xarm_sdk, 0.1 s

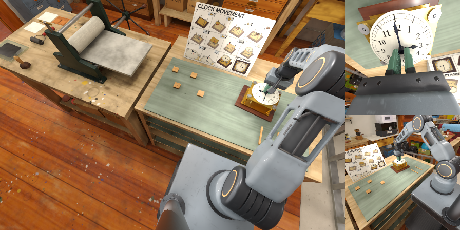R 583 -73 124, -1 1 -100, 12 99 0, 12. Base. Camera -4 191 729, 40 17 -90, 39 -92 0
arm.set_servo_cartesian([583.3, -72.8, 124.3, 179.7, -0.4, 172.9])
arm.set_gripper_position(107)
base.move(0.0, 0.0, 0.0)

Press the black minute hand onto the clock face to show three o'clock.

arm.set_servo_cartesian([584.2, -72.4, 123.2, 179.8, -0.5, 172.9])
arm.set_gripper_position(243)
base.move(0.1, 0.0, 0.0)
